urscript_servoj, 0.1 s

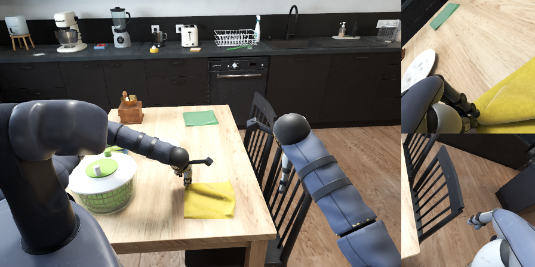R joints 88 37 -62 101 -119 98 -125, 584 -153 1023, 0 0 -100, 100 0 0, 96, tips 15 -12 123, 24 105 124, 6 106 125, -10 40 66, -21 39 60. L joints 93 43 -112 102 50 -79 108, 585 255 785, 0 1 -100, -78 -63 -1, 0, tips 14 -41 125, 24 -50 126, 5 -47 126, -10 -40 59, -21 -40 53. Torso joints 577. Camera -8 -354 1488, 65 58 -49, 66 -75 -1
servoj([1.5377, 0.6481, -1.0808, 1.7715, -2.0807, 1.7021, -2.1865]) # right
rq_move(0) # right
set_thumb([0.015, -0.012, 0.123]) # right
set_index([0.024, 0.105, 0.124]) # right
set_middle([0.006, 0.106, 0.125]) # right
set_ring([-0.010, 0.040, 0.066]) # right
set_little([-0.021, 0.039, 0.060]) # right
servoj([1.6242, 0.7530, -1.9495, 1.7741, 0.8792, -1.3818, 1.8810]) # left
rq_move(255) # left
set_thumb([0.014, -0.041, 0.125]) # left
set_index([0.024, -0.050, 0.126]) # left
set_middle([0.005, -0.047, 0.126]) # left
set_ring([-0.010, -0.040, 0.059]) # left
set_little([-0.021, -0.040, 0.053]) # left
set_torso([0.577])

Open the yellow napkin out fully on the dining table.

set_middle([0.005, 0.106, 0.125]) # right
servoj([1.6457, 0.7501, -1.9325, 1.7799, 0.9034, -1.4049, 1.8660]) # left
set_thumb([0.016, -0.058, 0.119]) # left
set_index([0.022, -0.041, 0.123]) # left
set_middle([0.005, -0.040, 0.122]) # left
set_ring([-0.010, -0.041, 0.057]) # left
